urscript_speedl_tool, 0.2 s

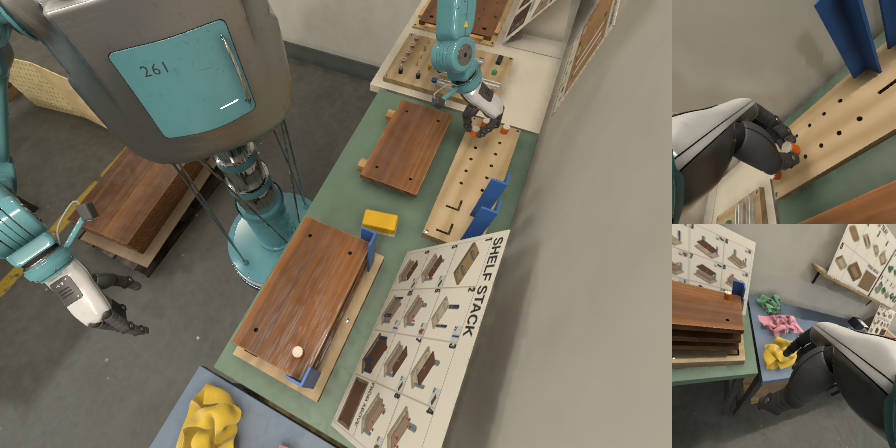R -392 587 140, 24 97 7, 42 -3 -91, 50, tips 15 2 124, 15 91 126, 6 43 74. L 314 689 605, 4 99 9, -94 1 35, 12, tips 15 -31 124, 24 -58 126, 7 -58 125. Base. Camera 808, -6 89 45, 100 6 0

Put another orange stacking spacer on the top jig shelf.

speedl(in_tool([0.000, 0.000, 0.000, 0.00, 0.00, 0.00]), a=5) # right
rq_move(125) # right
set_thumb([0.000, 0.000, 0.000]) # right
set_index([0.000, 0.000, 0.000]) # right
set_middle([0.000, 0.000, 0.000]) # right
speedl(in_tool([0.138, 0.139, -0.074, 0.06, -0.03, 0.47]), a=5) # left
rq_move(255) # left
set_thumb([0.000, 0.000, 0.000]) # left
set_index([0.000, 0.000, 0.000]) # left
set_middle([0.000, 0.000, 0.000]) # left
set_base([0.000, 0.000, 0.00])
